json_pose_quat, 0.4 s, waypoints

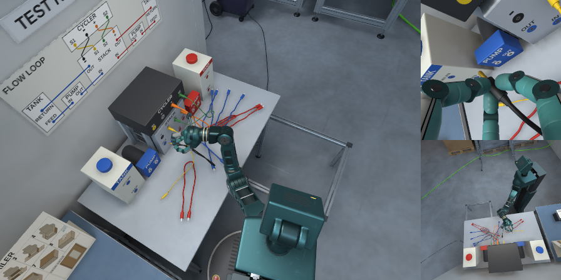R 381 457 1069, -12 77 -63, 10 -62 -78, 8, tips 0 -9 148, 13 7 151, -12 7 151. Base. Camera -106 102 2055, 47 18 -86, 25 -96 -6
{"arm": {"position": [0.381, 0.457, 1.069], "rotation": [0.429, -0.900, -0.069, 0.034], "gripper": 0.008, "thumb": [0.000, -0.009, 0.148], "index": [0.013, 0.007, 0.151], "middle": [-0.012, 0.007, 0.151]}, "base": [0.000, 0.000, 0.000]}

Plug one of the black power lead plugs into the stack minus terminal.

{"arm": {"position": [0.423, 0.492, 1.005], "rotation": [0.367, -0.925, 0.093, -0.034], "gripper": 0.005, "thumb": [0.000, -0.004, 0.145], "index": [-0.015, -0.002, 0.133], "middle": [0.016, -0.002, 0.133]}}
